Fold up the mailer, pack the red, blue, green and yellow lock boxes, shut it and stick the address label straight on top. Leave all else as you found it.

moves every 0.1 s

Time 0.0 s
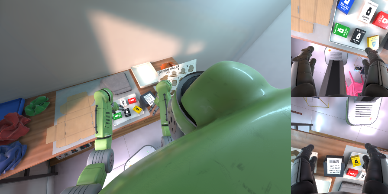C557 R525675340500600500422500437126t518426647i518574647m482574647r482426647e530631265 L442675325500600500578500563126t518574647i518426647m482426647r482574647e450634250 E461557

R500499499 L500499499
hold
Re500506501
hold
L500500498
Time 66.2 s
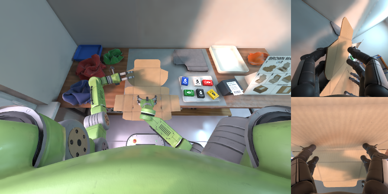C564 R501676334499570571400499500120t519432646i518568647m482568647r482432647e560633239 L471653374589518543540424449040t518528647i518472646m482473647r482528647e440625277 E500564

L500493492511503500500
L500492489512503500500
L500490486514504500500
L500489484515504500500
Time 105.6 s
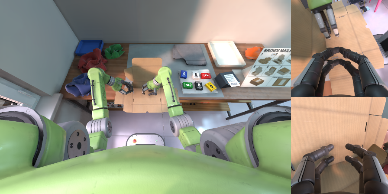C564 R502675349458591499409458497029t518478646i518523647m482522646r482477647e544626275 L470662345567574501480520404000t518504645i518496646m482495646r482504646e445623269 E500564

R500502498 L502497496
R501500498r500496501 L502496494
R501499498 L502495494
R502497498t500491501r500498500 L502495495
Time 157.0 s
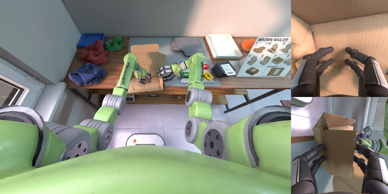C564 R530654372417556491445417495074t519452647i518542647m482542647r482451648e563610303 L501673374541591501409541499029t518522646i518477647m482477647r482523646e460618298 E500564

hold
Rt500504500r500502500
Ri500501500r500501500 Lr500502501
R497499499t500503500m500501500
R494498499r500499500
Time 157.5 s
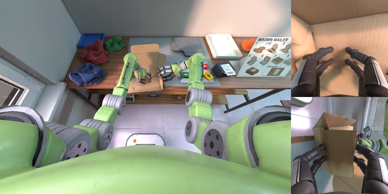C564 R530654371417556491445417495071t519454647i518541647m482540646r482453647e563610303 L501673374541591501409541499029t518522646i518477647m482477647r482523646e460618298 E500564

R492498499500500499500t500502500i500502500m500502500
R492498499
R492497499
R491498499500500500500t500502500
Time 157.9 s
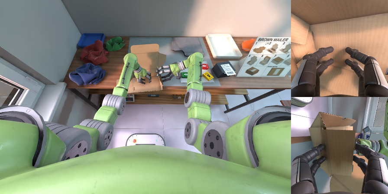C564 R528653371418557491444418495074t519453647i518543647m482542646r482452647e561610302 L501673374541591501409541499029t518522646i518477647m482477647r482523646e460618298 E500564

R491498499
R491497499
R493498499500500500500
Rt500491500i500514500m500515500r500493500
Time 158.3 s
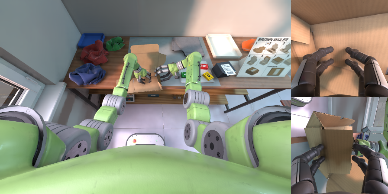C564 R524652371419557491443418494076t519452647i518543647m482542646r482450647e559611301 L501673374541591501409541499029t518522646i518477647m482477647r482523646e460618298 E500564

R498500500
hold
Rm500505500 Lr500501501
hold
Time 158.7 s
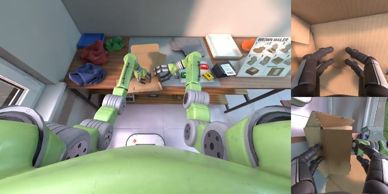C564 R524652371419557491443418494098t519443647i518556647m482556647r482444647e560610301 L501673374541591501409541499029t518522646i518477647m482477647r482523646e460618298 E500564

hold
hold
hold
R505500500
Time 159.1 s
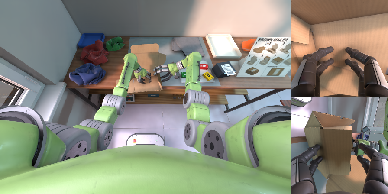C564 R524652371418557491443418494098t519443647i518557647m482557647r482443647e560610301 L501673374541591501409541499029t518522646i518477647m482477647r482523647e460618298 E500564

R511500501r500499500
R514500501t500498500i500502500m500502500r500498500 Lr500502501
R514499501t500499500m500501500
R515498502t500497500i500503500m500503500r500497500
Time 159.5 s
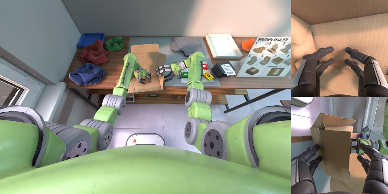C564 R530652372418557491443418495101t519441647i518558647m482558647r482441646e562609303 L501673374541591501409541499029t518522646i518477647m482477647r482523647e460618298 E500564

R516497502t500499500i500501500m500501500r500499500 L500508496t500504502i500503500m500502500r500499501
R516491502501500497500 L499499496t500493499i500514496m500514496r500486496
R516485502501500495500t500503500m500501500 L497488496t500481493i500528488m500529488r500471488
R516480501501500494500i500498500m500499500r500502500 L496476497t500469484i500541475m500542475r500457474
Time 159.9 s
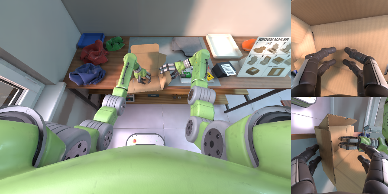C564 R537649372420560492441420494103t519440647i518559647m482559647r482440647e565606303 L500672373541591500409541499010t518515645i518489643m482489643r482511644e459618296 E500564

R514478500501500493500t500510501i500487501m500488501r500514501 L494470497t500472485i500534478m500535478r500465478
R510477500501500491500t500502500i500498500m500499500r500502500 L488467493t500508505i500488508m500491506r500509506
R505477501501500489500t500505500i500495500m500495500r500505500e497489503 L482463491t500506505i500491508m500494506r500506506
R502476501501500488500t500507499i500494499m500494499r500506499 L479461489t500504504i500492507m500495505r500505505e492492497
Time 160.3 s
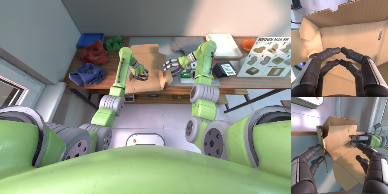C564 R541642373427568493433426493090t519446647i518553647m482554648r482447647e565601303 L497660371542591501409542499000t518510644i518496641m482493643r482507643e457615295 E500564

R500477501501500488500t500508500i500490500m500490500r500511500 L479464489499500500500t500499501i500499503m500500502r500500502
R488487500501500488500t500508500i500489500m500490500r500512500 L481478487495495499500t500496501i500503501m500503501r500496501
R475497499501500488500t500507500i500488500m500489500r500512500 L483492486491490498500t500496500i500504500m500504500
R468503498501499488500t500506500i500488500m500489500r500512500 L484500485489487497500t500496500i500505500m500505500r500495500
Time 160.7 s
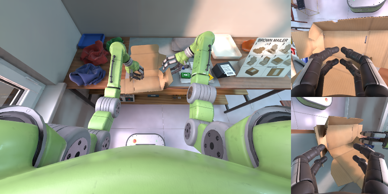C564 R538636374441581495419441492070t519456647i518542647m482543647r482459647e559600302 L488649366543590499410543490001t518510647i518492647m482492647r482508647e454614292 E500564

R468502499501499489500t500505500i500488500m500488500r500512500 L484500485489486497500t500495500
R468502499501500489500t500507500i500488500m500488500r500512500 L484500484489486497500t500492497i500512495m500512495r500487494
R469504499501500489500t500511500i500488500m500488500r500512500 L484500484489486497500t500480488i500528482m500529482r500470481
R469509499501500493500t500512500i500487500m500487500r500512500 L485500484489487498500t500469478i500542466m500543466r500456465
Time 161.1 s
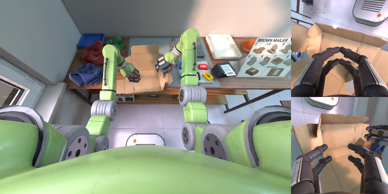C564 R525638374456590495411455491047t519464647i518528647m482530647r482472647e550601302 L482649360548588495417543465000t518506646i518495646m482494646r482505646e451613287 E500564

R469515499t500512500i500487500m500487500r500512500 L485500485490487498500t500467476i500545461m500545461r500454460
R469519499t500512500i500487500m500487500r500512500 L485500485490486497500i500544462r500455461
R470520499t500505500i500494500m500493500r500505500 L485500485489486497500
R470519498t500505500i500494499m500493499r500506500 L485500484489487497500
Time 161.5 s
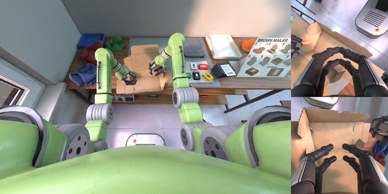C564 R512646374458591495410458491020t519479647i518514647m482516647r482485647e544606301 L476649354553585492428540443000t518504645i518496646m482495646r482504646e448612282 E500564

R471521498t500505500i500494499m500493499r500506500e488515500 L485500484490487498500
R479528498 L485500484490486498500
R489537497t500505500i500495500m500495500r500506500 L485500484489486497500
R495540498t500505500i500496500m500495500r500506500 L485499485489487497500
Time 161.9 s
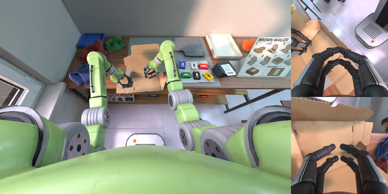C564 R503657373458591495410457491009t519483647i518508646m482509646r482491647e541611301 L470648347558581491443532425000t518504645i518496646m482495646r482504646e446609277 E500564

R497540498t500505500i500496500m500495500r500505500 L487501485489487497500
R498529499t500505500 L490504485489487497500
R500519499t500505500r500503499 L492508485489487497500
R501513499t500505500 L493509486489487497500
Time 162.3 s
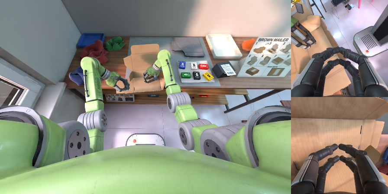C564 R502670373457590495410457491000t519489647i518505646m482507647r482493648e541616300 L465650341563577490460521411000t518504645i518496646m482495646r482504646e444608272 E500564

R501513498t500505500i500499500 L494509487489487497500
R500511498t500505498i500494498m500492497r500508497 L494510487490487497500
R500507499t500514493i500480490m500478489r500522489 L494510487490487497500
R501506500t500524485i500465476m500464476r500536475 L494509486489487497500
